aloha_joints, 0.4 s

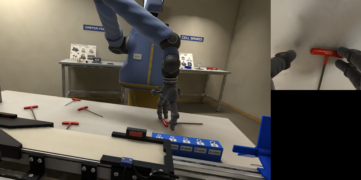R joints 119 -3 -123 100 -47 23 -10, 665 213 772, -4 7 -100, -92 -40 0, 87, tips 0 -54 176, 15 56 178, -15 55 178. Torso joints 499. Base. Camera 1396 182 1087, -95 -17 -25, -20 98 8
[2.068, -0.049, -2.148, 1.743, -0.815, 0.409, -0.170, 0.57, 0.000, -0.054, 0.176, 0.015, 0.056, 0.178, -0.015, 0.055, 0.178, 0.499, 0.000, 0.000, 0.000]

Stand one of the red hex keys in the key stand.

[2.076, -0.057, -2.154, 1.742, -0.807, 0.414, -0.158, 0.56, 0.000, -0.054, 0.176, 0.015, 0.053, 0.178, -0.015, 0.054, 0.178, 0.499, 0.000, 0.000, 0.000]
